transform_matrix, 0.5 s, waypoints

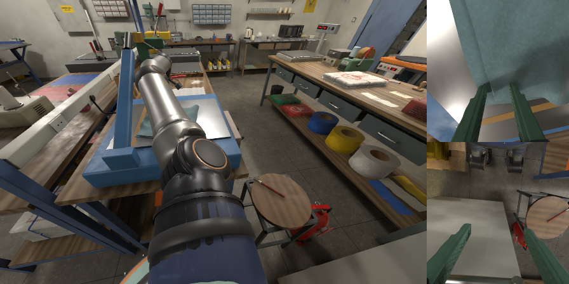R 347 26 1165, 0 0 -100, 0 100 0, 80. L -108 801 980, -30 4 -95, -24 -97 3, 34. Camera 54 82 1352, 13 73 -67, 99 -17 0
right matrix: -1.000 0.000 0.000 0.347 0.000 1.000 0.001 0.026 0.000 0.001 -1.000 1.165; gripper: 0.080
left matrix: 0.925 -0.237 -0.298 -0.108 -0.235 -0.971 0.042 0.801 -0.300 0.032 -0.954 0.980; gripper: 0.034

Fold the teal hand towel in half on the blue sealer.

right matrix: -1.000 0.000 0.000 0.346 0.000 1.000 0.001 0.027 0.000 0.001 -1.000 1.165
left matrix: 0.924 -0.237 -0.301 -0.112 -0.235 -0.971 0.040 0.788 -0.301 0.034 -0.953 0.978; gripper: 0.014
